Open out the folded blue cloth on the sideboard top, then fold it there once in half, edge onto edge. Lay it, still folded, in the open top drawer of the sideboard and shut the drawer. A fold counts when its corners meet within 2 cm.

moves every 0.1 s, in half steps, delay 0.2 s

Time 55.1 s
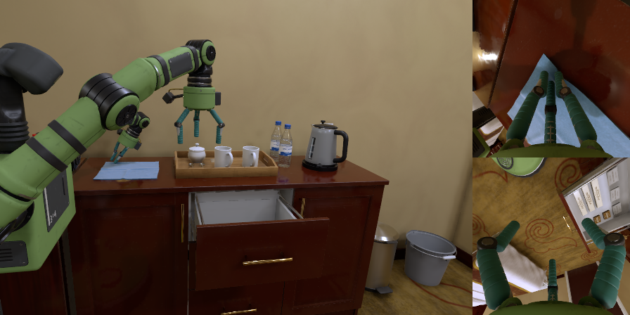C515 R478545451500600500478500598102e441516399 L363604594447584488522527594012e363545539

L504504500
L502504501
hold
hold
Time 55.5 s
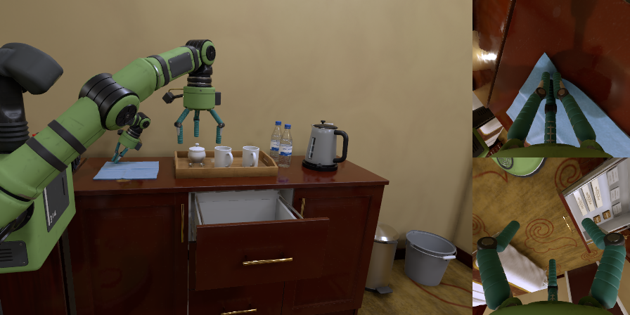C515 R478545451500600500478500598102e441516399 L363605594447584488522527594007e363545539

L500504500500500500495
hold
L502504501
hold
hold
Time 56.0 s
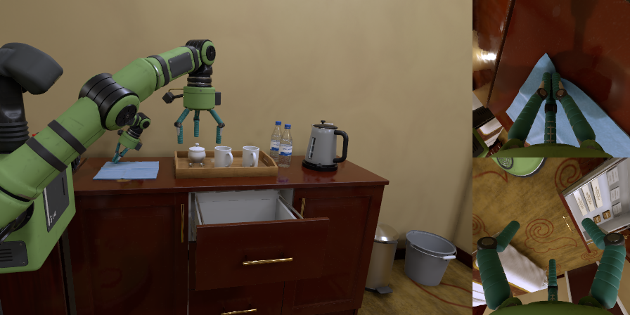C515 R478545451500600500478500598102e441516399 L363605594447584488522527594004e363546539

hold
L502482496505504504500e497472492
L504458491508508506500e492450484
L507430477513510510500e482424471
L510412461517512511500e476410460
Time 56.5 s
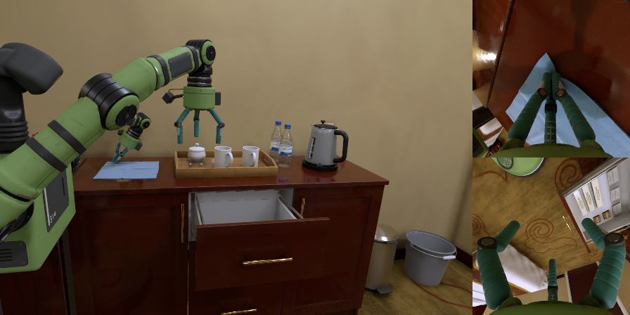C515 R478545451500600500478500598102e441516399 L363605594446584488522527594004e363545539

L514412441516512513500e470406451
L517418427518512514500e473408445
L520432415515512515500e474416444
L521444407516512513500e478424443
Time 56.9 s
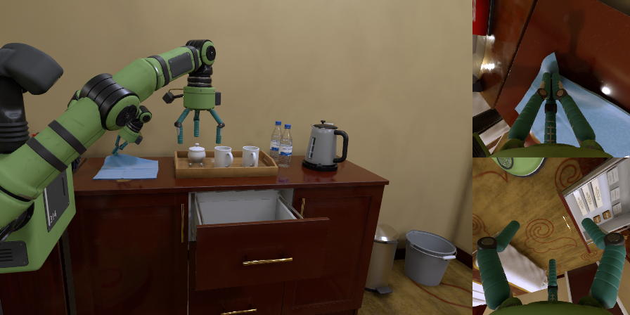C515 R478545451500600500478500598102e441516399 L365593589441581499527520594004e360532533

L523460401516512513500
L523476397516512513500
L524494395515512515500
L526510396515512515500
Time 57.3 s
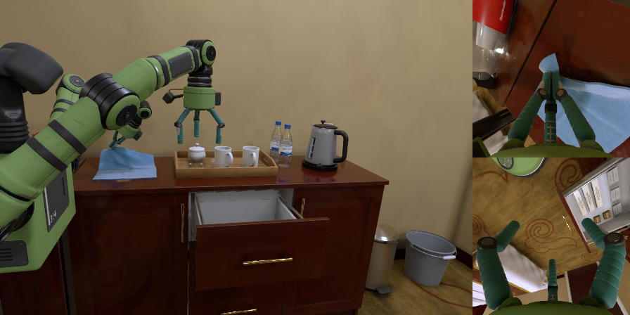C515 R478545451500600500478500598102e441516399 L368583575435575512532513594004e355519524

L525532402517512516500
L524548410518512514500
L518564430518512514500
L514568450516512513500
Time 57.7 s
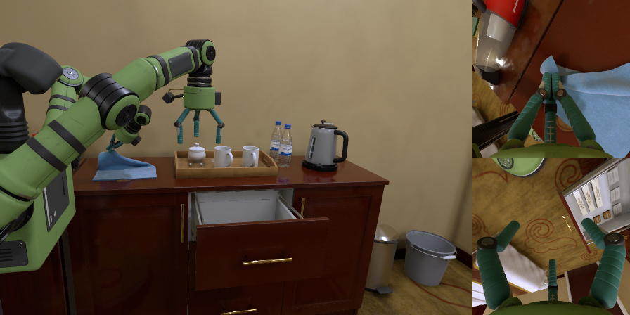C515 R478545451500600500478500598102e441516399 L372583558430568523538507592004e356512518

L509564469512510512500
L505552483510508508500e545518523
L504532491
hold
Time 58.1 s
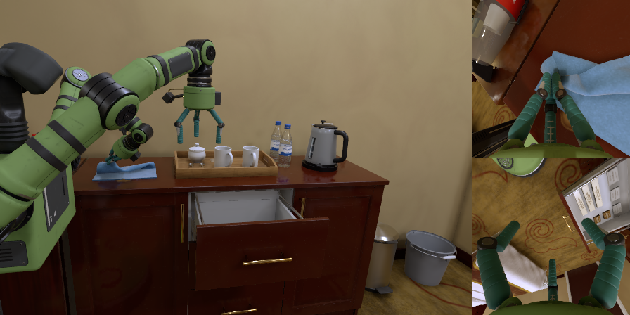C515 R478545451500600500478500598102e441516399 L375593548427559535544502590004e363514522

L501504498
hold
hold
hold
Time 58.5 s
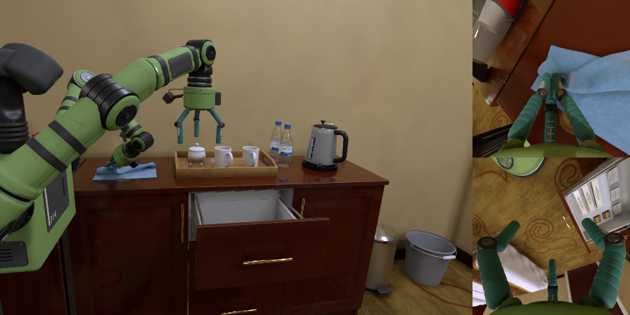C515 R478545451500600500478500598102e441516399 L375597547427557537546500589004e367516523

hold
L502504496
L502506494500502500517
hold
L502500496500500500526
L501494498
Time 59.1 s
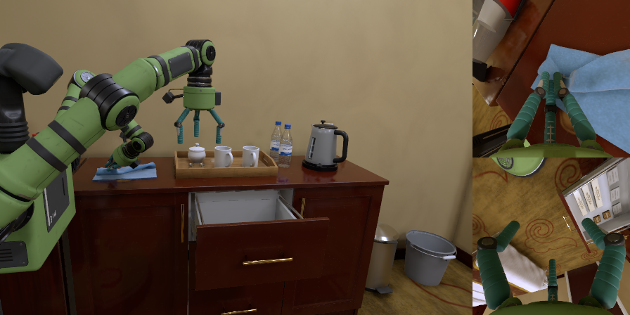C515 R478545451500600500478500598102e441516399 L375598546427557537546501589017e367516523

L501490498
L500486500
L500480500
L503460497
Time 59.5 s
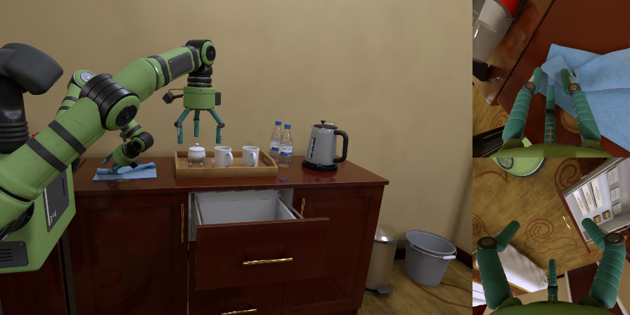C515 R478545451500600500478500598102e441516399 L376597546427557537546500589035e367516523

L508438497
L516420502500504494500e461470464
L523416512498506484500e435486473
L527438533496510468500e414506484
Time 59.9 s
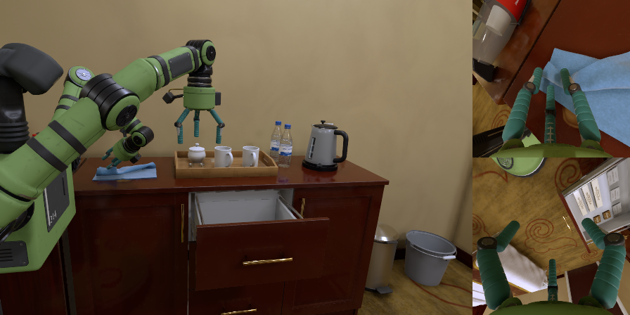C515 R478545451500600500478500598102e441516399 L376590546427557537546500589035e365513521

L529468555495514455500
L531496576493518443500
L534512585494520437500
L535516588493522432500e395574508
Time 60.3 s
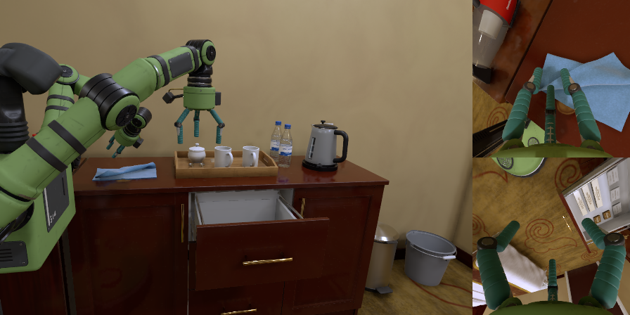C515 R478545451500600500478500598102e441516399 L381581551441570540550494586035e354512517

L535518588492522432500e398588510
L537518589492524430500
L538518587493524432500
L535516582494522437500
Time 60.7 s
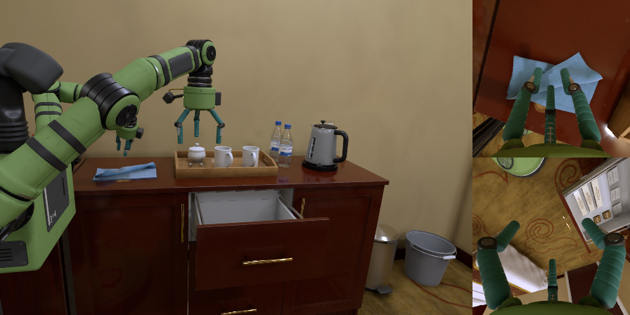C515 R478545451500600501478499598102e441516399 L386583565475588541555478581035e337522517

L531514571496518442500
L524510557496514453500
L517508542497510464500
L511504526
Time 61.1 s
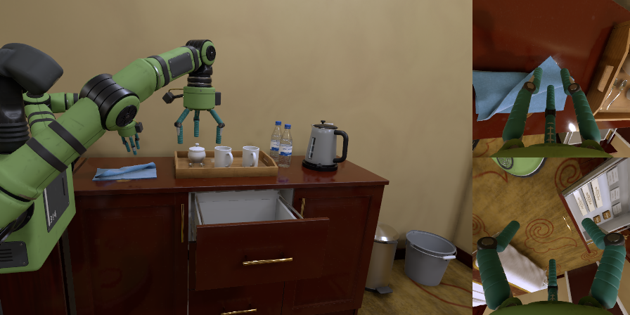C515 R478545451500600500478500598102e441516399 L392586578512592538553462576035e327535518

L506502511500504489500
L503500503
hold
hold
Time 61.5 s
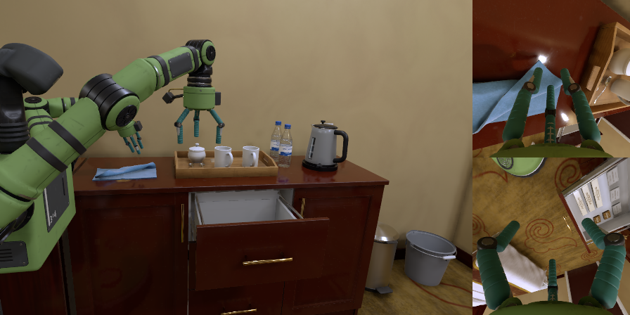C515 R478545451500600500478500598102e441516399 L393587583524590536551456574035e324540519

hold
L500532500
L498564499
L498592499
L498596499
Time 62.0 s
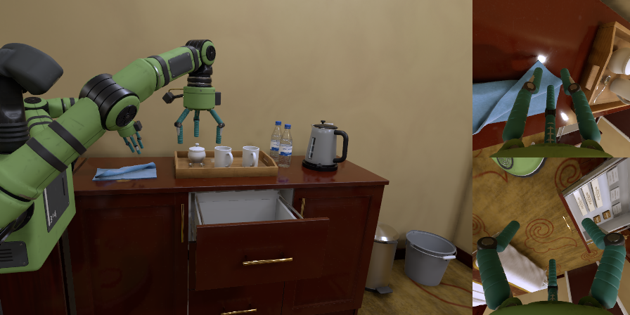C515 R478545451500600500478500598102e441516399 L393587583525590537551456574035e324541519

L500574500
L501546498499498502491
L499522497
L497510497500500500482
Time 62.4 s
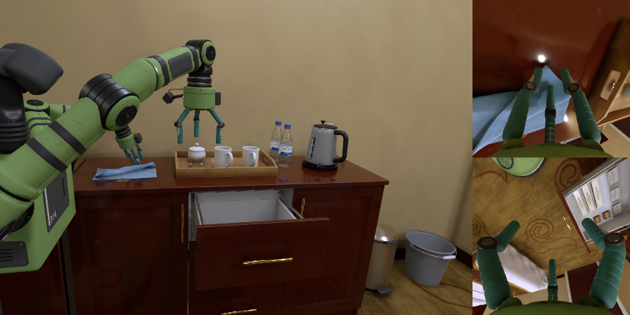C515 R478545451500600500478500598102e441516399 L393602583525590536551456574035e323543520

L495506496500500500500
L495504496500500500491
L495506496
L497506497
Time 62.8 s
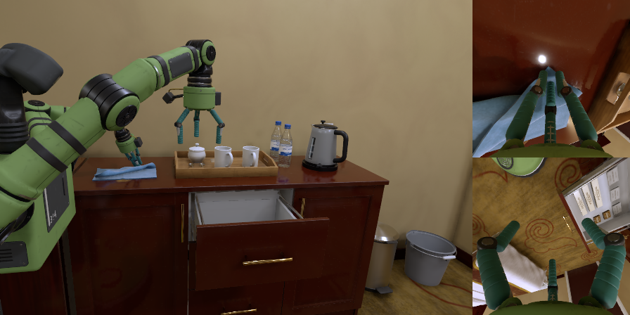C515 R478545451500600500478500598102e441516399 L393605582525590536551456574014e323543519

hold
hold
hold
L500502500500500500492
